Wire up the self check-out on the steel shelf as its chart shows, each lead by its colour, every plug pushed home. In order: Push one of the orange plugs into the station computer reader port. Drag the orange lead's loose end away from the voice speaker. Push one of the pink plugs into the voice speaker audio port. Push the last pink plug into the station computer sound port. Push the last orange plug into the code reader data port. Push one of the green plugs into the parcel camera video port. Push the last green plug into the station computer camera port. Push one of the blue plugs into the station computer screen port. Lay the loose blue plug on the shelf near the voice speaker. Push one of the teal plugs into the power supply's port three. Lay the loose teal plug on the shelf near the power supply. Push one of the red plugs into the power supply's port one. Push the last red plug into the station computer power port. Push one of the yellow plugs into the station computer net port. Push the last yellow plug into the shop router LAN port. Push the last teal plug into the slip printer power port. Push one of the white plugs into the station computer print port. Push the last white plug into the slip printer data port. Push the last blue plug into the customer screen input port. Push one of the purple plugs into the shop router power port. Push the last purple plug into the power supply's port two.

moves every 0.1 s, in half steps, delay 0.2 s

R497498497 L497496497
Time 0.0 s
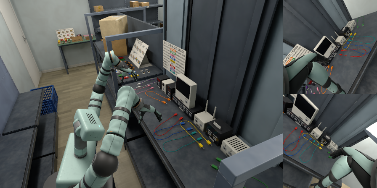C532 R498641414499600499599501513081t513490603i518589604m503589605e456629345 L468634510500600500401500486080t513510603i518411604m503410605e409652522

hold
R499498496 L499498496
Re506496498 Le498498505
R499498498
Re505488496 Le490492508
R499502496e506486493 Le488492509
Re505482492 L497496497e485488510
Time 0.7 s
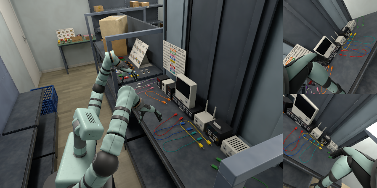C532 R498642414499600499599501513081t513490603i518589604m503589605e456628344 L468634510500600500401500486080t513510603i518411604m503410605e408651523

R499500496e508484493 Le485488510
Re506480493 Le480484510
Re505478492 L499498498e478482509
Re505476492 Le476480509
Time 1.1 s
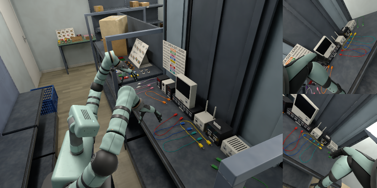C532 R498642414499600499599501513081t513490603i518589604m503589605e457623342 L468634510500600500401500486080t513510603i518411604m503410605e404648525

Re505476492 Le473478508
Re506476493 L497498497e473476508
Re506476493 Le473474508
Re506474493 Le472472506
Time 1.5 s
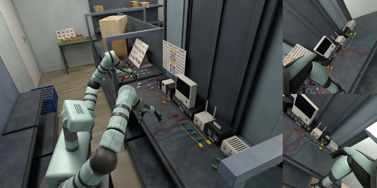C532 R498642414499600499599501513081t513490603i518589604m503589605e457617340 L468634510500600500401500486080t513510603i518411604m503410605e398643526

Re506474493 Le474470506
Re504474494 Le474468504
Re505474496 Le475468503
Re505476496 Le476470505
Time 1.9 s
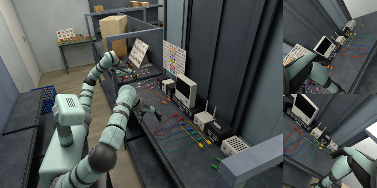C532 R498642414500600499599501513081t513490603i518589604m503589605e458611338 L468634510500600500401500486080t513510603i518411604m503410605e391637528

Re505474496 Le477468502
Re505474496 Le477466502
Re506474498 Le477466502
R497498497e506474498 L497496497e479464502
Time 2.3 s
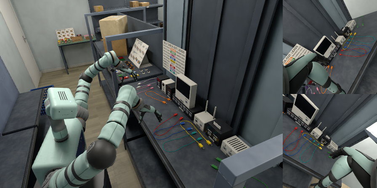C532 R498642414499600499599501513081t513490603i518589604m503589605e459605337 L468634510500600500401500486080t513510603i518411604m503410605e386630528

Re506476498 Le481464501
Re506476500 Le484466502
Re506476500 Le484466502
R497496497e506476500 Le484464502
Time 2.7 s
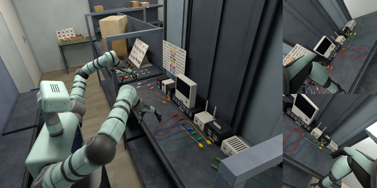C532 R498642414499600499599501513081t513490603i518589604m503589605e460599336 L468634510500600500401500486080t513510603i518411604m503410605e382622529

Re506476500 L499496496e485464501
Re506478500 Le487466501
R499496496e504482500 L497496497e489472500
Re504486500 Le494478500
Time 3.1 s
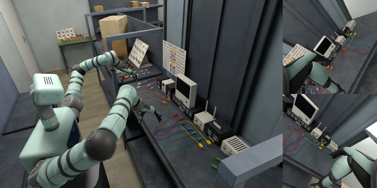C532 R498642414499600499599501513081t513490603i518589604m503589605e461594336 L468634510500600500401500486080t513510603i518411604m503410605e378614529

Re504490500 Le496482500
L499494496
Re503492501 Le498490501
hold
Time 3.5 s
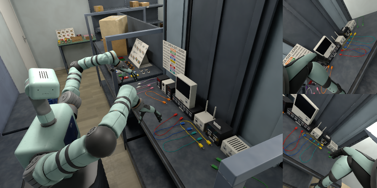C532 R498642414499600499599501513081t513490603i518589604m503589605e462591336 L468634510500600500401500486080t513510603i518411604m503410605e377610529

hold
hold
hold
hold
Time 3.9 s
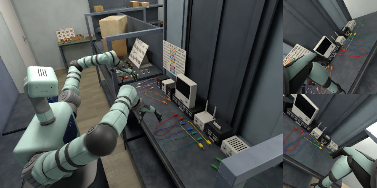C532 R498642414499600499599501513081t513490603i518589604m503589605e462591336 L468634510500600500401500486080t513510603i518411604m503410605e377609529

L498500490504504499500
L499506481506510500500
L501516470511516500500
L504526460515522501500
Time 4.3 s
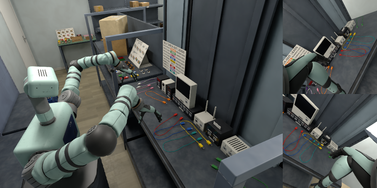C532 R498642414499600499599501513081t513490603i518589604m503589605e462591336 L468635508500600502401501490080t513510603i518411604m503410605e377609529

L506534455517526500500
L508536454519528499500
L510538453519530499500
L510542453518530497500
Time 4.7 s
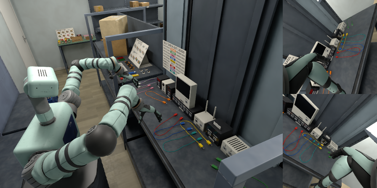C532 R498642414499600499599501513081t513490603i518589604m503589605e462591336 L470644499503598517401501512080t513510603i518411604m503410605e381609529

L510544453518528495500
L511544455517528494500e529492498
L511544457519530493500
L513542456519530493500
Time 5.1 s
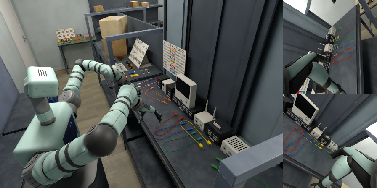C532 R498642414499600499599501513081t513490603i518589604m503589605e462591336 L473653491509596528405500531080t513510603i518411604m503410605e387608529

L513546456516528492500
L515544456515528490500
L515544456517530489500
L515546456517530487500
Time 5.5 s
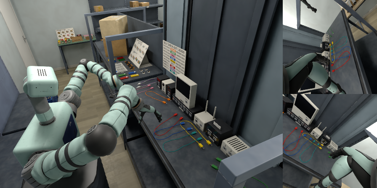C532 R498642414499600499599501513081t513490603i518589604m503589605e462590336 L477664482522590537414500551080t513510603i518411604m503410605e396608528

L515548456515528488500
L516546458512528487500
L516546458514530486500
L516546458513530484500
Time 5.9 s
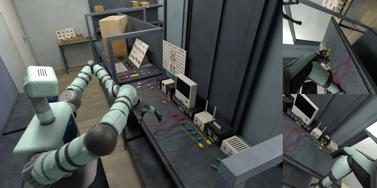C532 R498642414499600499599501513081t513490603i518589604m503589605e462590336 L481675473539583541427501568080t513510603i518411604m503410605e406613527

L514542458511528485500
L512538463510524486500
L506528472506518489500
L502518482504512494500
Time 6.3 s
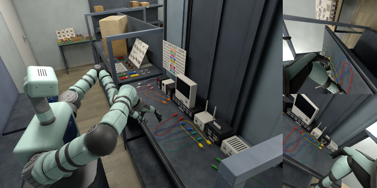C532 R498642414499600499599501513081t513490603i518589604m503589605e462590336 L485685465555574538443500582080t513510603i518411604m503410605e415621525

L500506489501506497500
hold
hold
L497498499
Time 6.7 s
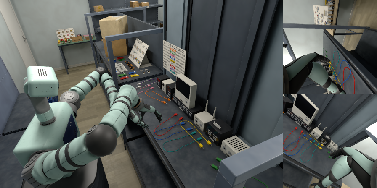C532 R498642414499600499599501513081t513490603i518589604m503589605e462590336 L486688462560572536448501585080t513510603i518411604m503410605e417623525

hold
hold
Le494522507
Le486550514
Re501500502 Le482564515
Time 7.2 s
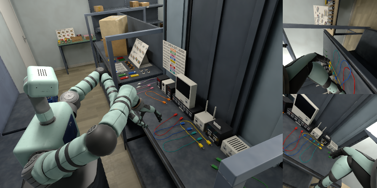C532 R498642414499600499599501513081t513490603i518589604m503589605e462590336 L486688462559572536448501585080t513510603i518411604m503410605e417625526

R497496499 Le481570512
Le483570506
Le482576503
L499496496501500497500e480584499
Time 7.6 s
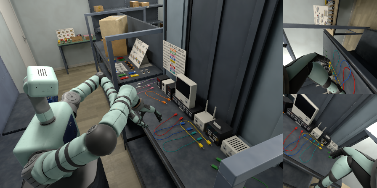C532 R498641414499600499599501513081t513490603i518589604m503589605e462590336 L486688463559572536448500585080t513510603i518411604m503410605e412640528

Le483590489
Le481596484
L499496498e481604473
Le482610460
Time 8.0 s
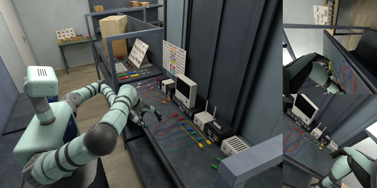C532 R498641414499600499599501513081t513490603i518589604m503589605e462590336 L486688462559572536448500585080t513510603i518411604m503410605e408659527

Le484614446
Le486614430
Le491612414
Le492604396
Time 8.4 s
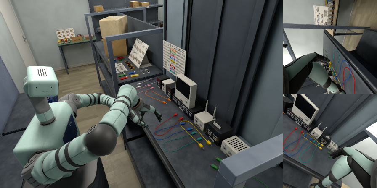C532 R498641414499600499599501513081t513490603i518589604m503589605e462590336 L486688463560572535448501586080t513510603i518411604m503410605e404683516

Le497594381
Le503580368
Le509562366
Le509532411
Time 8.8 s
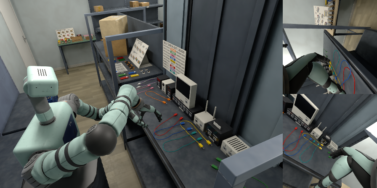C532 R498641414499600499599501513081t513490603i518589604m503589605e462590336 L486688463560572535448501586080t513510603i518411604m503410605e403703491

hold
L499494498
hold
hold
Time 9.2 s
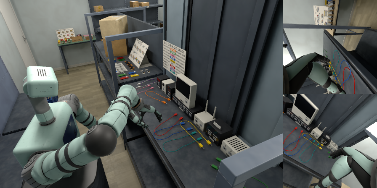C532 R498641413499600499599501513081t513490603i518589604m503589605e462590336 L486688462560572536448501585080t513510603i518411604m503410605e403708480

B500501500
B502506502
B505514504
B507522506
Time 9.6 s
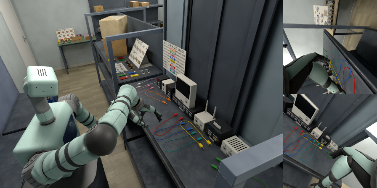C532 R498641414499600499599501513081t513490603i518589604m503589605e462590338 L486688463560572536448501585080t513510603i518411604m503410605e403707481

B510529508
B512536511
B514543513
B515549514
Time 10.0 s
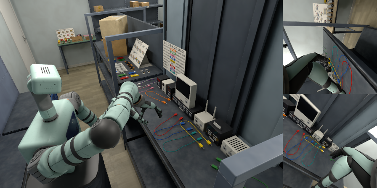C532 R500641427499600499599501516081t513490603i518589604m503589605e466590353 L487687475559571538446500584080t513510603i518411604m503410605e404707495

B517553515
B519558516
B520562517
B520564518
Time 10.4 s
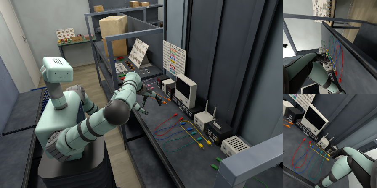C532 R503641459499600499598501521081t513490603i518589604m503589605e472590380 L487687507557571541442500581080t513510603i518411604m503410605e403707519

B520566519
B521567520
B521567519
B521565519
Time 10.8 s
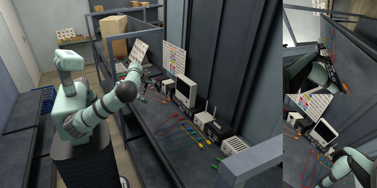C532 R504642497499600499597501526081t513490603i518589604m503589605e477590415 L486688544555572544437501578080t513510603i518411604m503410605e401707550

B520563518
B519560517
B518557516
B517552515
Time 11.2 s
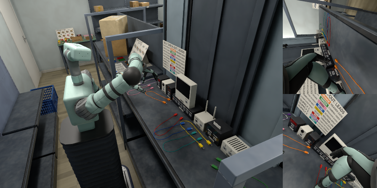C532 R503642533499600499595501531081t513490603i518589604m503589605e481590449 L482688578552572546433501574080t513510603i518411604m503410605e397707580

B515547514
B513541512
B511534510
B509527508
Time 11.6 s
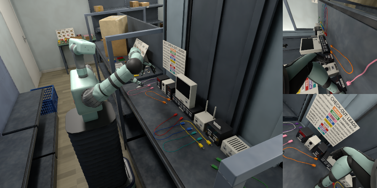C532 R501641560500600499594501535081t513490603i518589604m503589605e482590475 L478688604550572548430501571080t513510603i518411604m503410605e393707602

B507520505
B504512503
hold
hold
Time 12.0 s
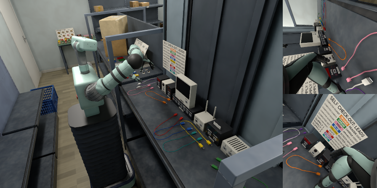C532 R499641571500600499593501537081t513490603i518589604m503589605e483590486 L476688615549572549429501570080t513510603i518411604m503410605e391707612

hold
Rm500499500
Ri498500500m500484499
Ri496500500m500463488
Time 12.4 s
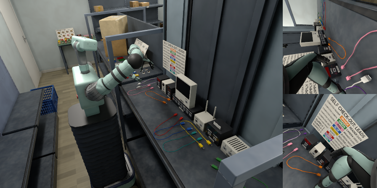C532 R499641570500600499593501537081t513490603i518589604m503589605e483590487 L476687614549571550429501570080t513510603i518411604m503410605e391707612

Ri496500500m501452468
Ri497500500m502463463
Rm502482471
Rm501495487
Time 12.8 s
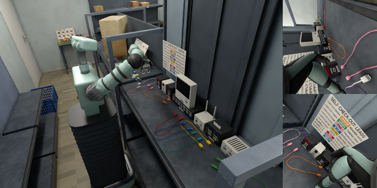C532 R499642571500600499593501537065t513490603i514589604m504546586e483590487 L476688615549572549428501570080t513510603i518411604m503410605e391707612

Rm500498494
Rm500500496
R497500499
R496504500502502506500
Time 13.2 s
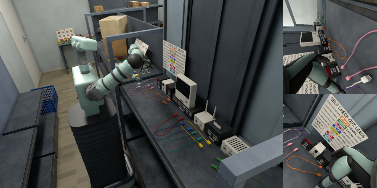C532 R499641570500600499593501537060t513489603i513589604m505536565e483590487 L476688615549572550428501570080t513510603i518411604m503410605e391707612

R490512502506502515500
R485520501507504525500e513520495
R479528502511508534500e514522492
R474532506515510546500e519532488
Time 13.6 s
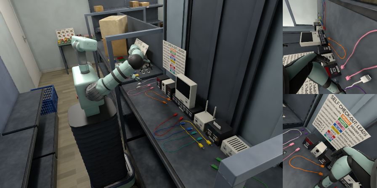C532 R497644571489599502593510536061t513489603i513589604m505537563e484593486 L476688615549572550429501570080t513510603i518411604m503410605e391707612

R469532510519514555500e525542486
R464530514524518564500e527550481
R463522516528522573500e527558477
R468512518531530580500e527566477
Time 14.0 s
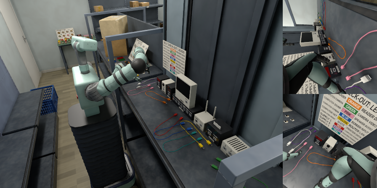C532 R491651574457589515588537530061t513489603i513589604m505537563e489601483 L476688615549572550429501570080t513510603i518411604m503410605e391707612

R480498520533538588500e527574468
R497484525536544595500e524582467
R521470539542556604500e520588473
R542458565546570609500e515594490
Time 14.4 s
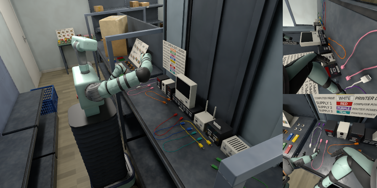C532 R485650581421534552552582526061t513489603i513589604m505537563e495616477 L476688615549572550429501570080t513510603i518411604m503410605e391707612

R550452592544574603500
R546450604540572598500
R545450601540568600500
R550458581542564606500
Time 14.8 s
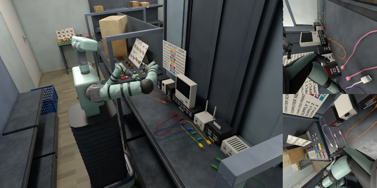C532 R495639597453468583504593538061t513489603i513589604m505537563e497634481 L476688615549572550428500570080t513510603i518411604m503410605e392708612

R558472557545560611500
R564490533549558616500e472586562
R567512513552556619500e465580560
R562532495558554617500e458576559
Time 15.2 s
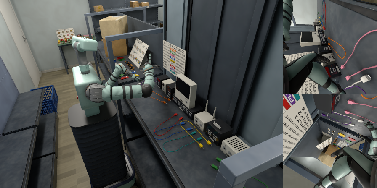C532 R510632613533438571463561570061t513489603i513589604m505537563e493650495 L476688615549572550428501570080t513510603i518411604m503410605e391708612

R553556482558552613500e455574556
R549572464557556605500e454566548
R551586442551562594500e454560537
R554596417540566581500e456556525
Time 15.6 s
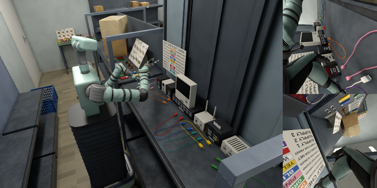C532 R526643610594477525473493596061t513489603i513589604m505537563e484665506 L476688615549572550428501570080t513510603i518411604m503410605e391708612

R550606400530568572500e460550518
R537610394520568563500e464544512
R520606396511564558500e466538511
R503598402507558551500e469534510
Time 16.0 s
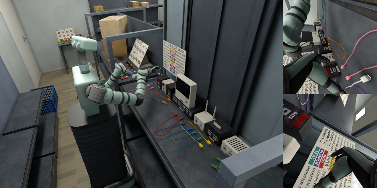C532 R537667590591534479533468589061t513489603i513589604m505537563e476676509 L476688615549572550428501570080t513510603i518411604m503410605e391707612

R491586414501552542500e473528508
R484574425499544537500e475522507
R481560439497536531500e479516508
R485558444493530526500i505490505e482514505
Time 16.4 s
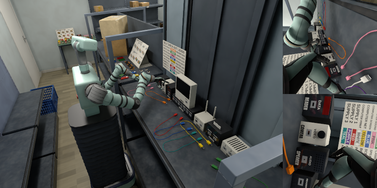C532 R537689570559563450574483566063t513489603i511593602m505537563e470683509 L476688615549572550428501570080t513510603i518411604m503410605e391707612

R493558449492524524500i507476514e486514503
R503554456491518523500i508462523e491510504
R508548465488512519500i508450531
Ri508439537
